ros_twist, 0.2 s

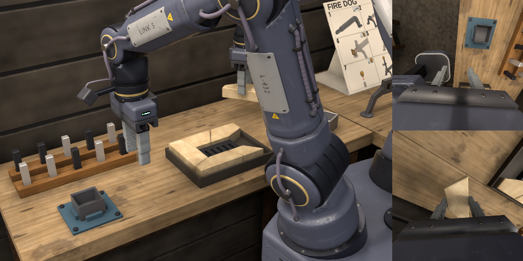R 563 -116 100, 0 0 -100, -48 88 0, 52. L 350 361 163, 0 0 -100, 100 -10 0, 50. Base. Camera -380 748 644, 71 -52 -47, -60 -80 -3

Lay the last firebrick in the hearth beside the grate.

right_twist: {linear: {x: -0.048, y: 0.042, z: 0.002}, angular: {x: 0.00, y: 0.00, z: 0.73}}
right_gripper: {position: 0.040}
left_twist: {linear: {x: 0.000, y: 0.000, z: 0.000}, angular: {x: 0.00, y: 0.00, z: 0.00}}
left_gripper: {position: 0.050}
cmd_vel: {linear: {x: 0.000, y: 0.000}, angular: {z: 0.00}}
